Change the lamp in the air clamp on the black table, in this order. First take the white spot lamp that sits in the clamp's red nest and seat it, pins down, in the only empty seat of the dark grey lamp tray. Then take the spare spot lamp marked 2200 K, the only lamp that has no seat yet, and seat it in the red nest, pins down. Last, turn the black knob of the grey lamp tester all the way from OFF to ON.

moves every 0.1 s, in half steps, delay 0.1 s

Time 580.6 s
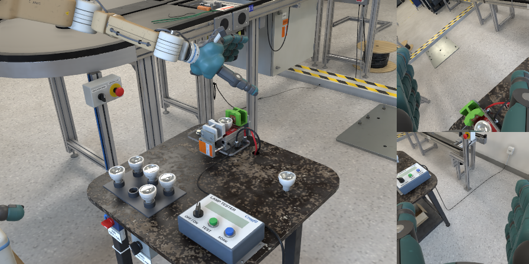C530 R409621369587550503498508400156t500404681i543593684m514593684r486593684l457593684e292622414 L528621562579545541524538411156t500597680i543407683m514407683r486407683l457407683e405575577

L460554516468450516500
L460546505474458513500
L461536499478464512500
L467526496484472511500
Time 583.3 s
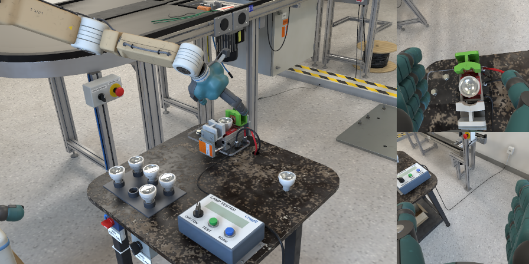C530 R409621369587550503498508400156t500404681i543593684m514593684r486593684l457593684e292622414 L514649565540574554567517428125t500579681i543427684m514427684r486427684l457427684e411587561

L496522499t500490500i500511500m500511500r500511500l500511500
L498528498t500490500i500511500m500511500r500511500l500511500
L498536498t500490500i500511500m500511500r500511500l500511500
L496538501t500490500i500511500m500511500r500511500l500511500
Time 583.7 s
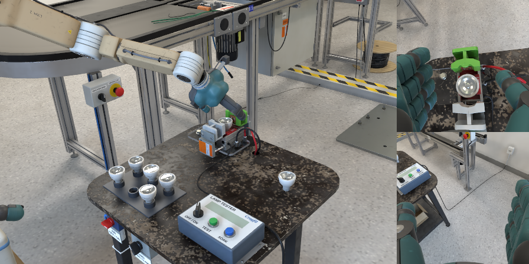C530 R409621369587550503498508400156t500404681i543593684m514593684r486593684l457593684e292622414 L515655565540574554567516428103t500569681i543440684m514440684r486440684l457440684e411590558

L494536501t500490500i500512500m500512500r500512500l500512500
L494526499t500490500i500511500m500511500r500511500l500511500
L494520499t500490500i500505500m500505500r500505500l500505500
L496508501t500489500i500504500m500504500r500504500l500504500
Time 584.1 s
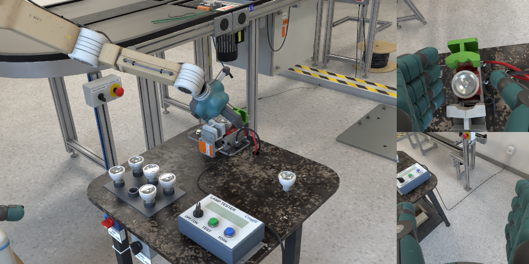C530 R409621369587550503498508400156t500404681i543593684m514593684r486593684l457593684e292622414 L514664565540574554567516428080t500559681i543453684m514453684r486453684l457453684e410594553

Lt500489500
L496494499t500495499i500505499m500505499r500505499l500505499
Lt500499500i500501500m500501500r500501500l500501500
Lt500495500i500503500m500503500r500503500l500503500
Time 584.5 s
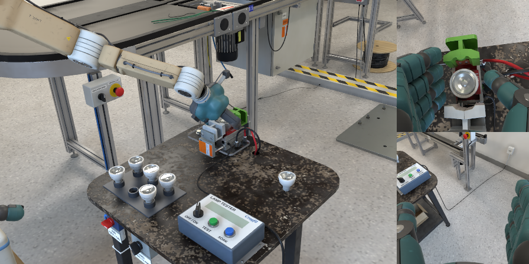C530 R409621369587550503498508400156t500404681i543593684m514593684r486593684l457593684e292622414 L514666565540574554567516428066t500549681i543457684m514457684r486457684l457457684e410594552

Lt500490500i500508500m500508500r500508500l500508500
Lt500488500i500512500m500512500r500512500l500512500
Lt500487500i500511500m500511500r500511500l500511500
Lt500489500i500505500m500505500r500505500l500505500
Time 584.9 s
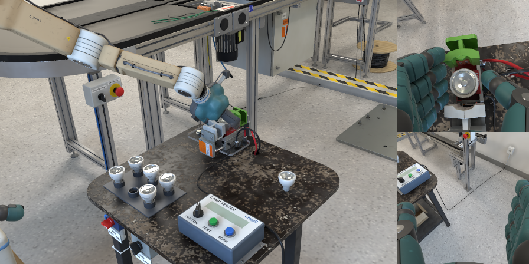C530 R409621369587550503498508400156t500404681i543593684m514593684r486593684l457593684e292622414 L514666565540574554567516428056t500544681i543462684m514462684r486462684l457462684e410594552

Lt500497499
Lt500493498i500503499m500503499r500503499l500503499
Lt500489496i500505498m500505498r500506498l500505498
Lt500487496
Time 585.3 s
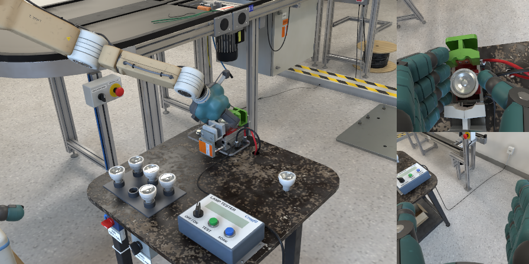C530 R409621369587550503498508400156t500404681i543593684m514593684r486593684l457593684e292622414 L514666565540574554567516428044t500538681i543468684m514468684r486468684l457468684e410594552

Lt500487496i500506498m500506498r500507498l500506498
L496492501
L496478501t500488497
L496458501m500506499l500506499
